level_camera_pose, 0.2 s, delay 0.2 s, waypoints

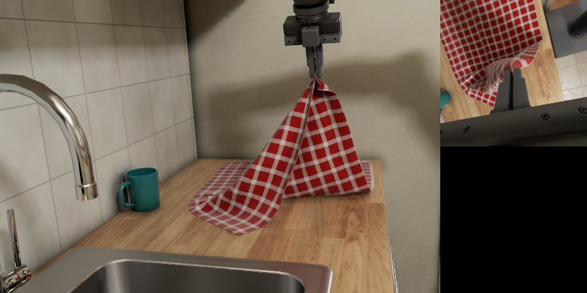R 203 59 978, 12 92 38, 94 2 -34, 3. Camera 369, -2 21 98, 100 7 0
R551515494512592538594502466003

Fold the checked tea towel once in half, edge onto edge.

R556510517511593535593502464005
